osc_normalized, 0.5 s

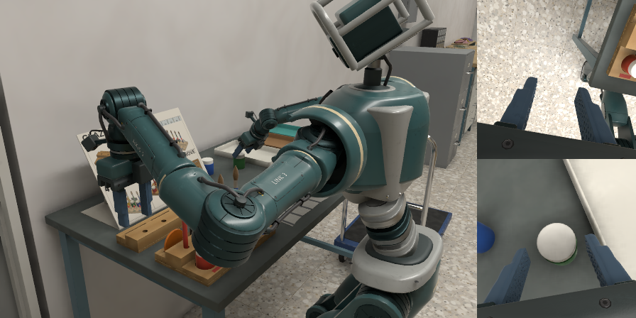R 628 -323 69, 63 -9 -77, -13 -99 0, 64. L 290 481 245, 0 0 -100, 1 -100 0, 44. Base. Camera -287 925 614, 56 -75 -35, -80 -60 -1

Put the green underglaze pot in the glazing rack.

[0.068, -0.010, -0.124, 0.004, -0.014, 0.003, -0.12, 0.000, 0.000, 0.000, 0.000, 0.000, 0.000, 0.20, 0.000, 0.000, 0.000]
